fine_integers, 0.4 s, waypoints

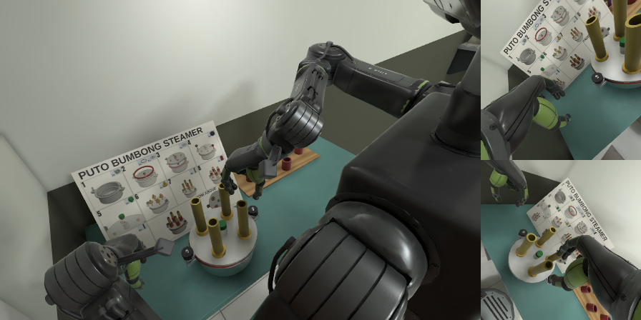R 321 104 1061, 3 -1 -100, 92 40 2, 43, tips 15 18 124, 23 76 125, 6 76 126, -10 40 66, -22 39 59. L 369 370 972, 0 0 -100, -93 36 0, 41, tips 15 -19 124, 23 -75 125, 6 -75 125, -10 -40 66, -22 -39 60. Base. Camera 11 356 1470, 61 -49 -62, -66 -75 -6
32069,10366,106126,17027,26066,59,4309,1510,1774,12431,2347,7576,12534,605,7590,12553,-966,4007,6588,-2157,3902,5911,36852,36966,97187,-17829,25845,-5,4056,1511,-1931,12403,2344,-7474,12532,648,-7499,12504,-969,-4000,6647,-2155,-3944,6004,0,0,0

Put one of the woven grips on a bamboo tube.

39326,1693,105597,17757,25884,152,4719,1510,1568,12431,2349,7875,12533,608,7896,12556,-968,4015,6543,-2160,3886,5930,36894,36876,97208,-17824,25837,19,4079,1522,-1914,12414,2340,-7387,12484,602,-7503,12515,-972,-4046,6614,-2144,-3890,5969,5,-15,-4
